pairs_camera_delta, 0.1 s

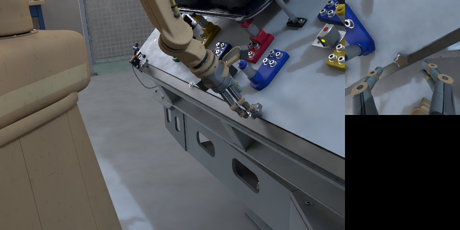R 160 -35 853, 68 52 51, 10 63 -77, 73, tips 0 -46 123, 10 41 124, -10 41 124. Camera 1061, -8 -93 -35

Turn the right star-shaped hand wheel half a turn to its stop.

position x=+13 y=+9 z=+10 rotation rx=-4.3 ry=-3.2 rz=-3.3 grip=-16 thumb thumb_x=+0 thumb_y=+7 thumb_z=+0 index index_x=+0 index_y=-11 index_z=+0 middle middle_x=+0 middle_y=-11 middle_z=+0
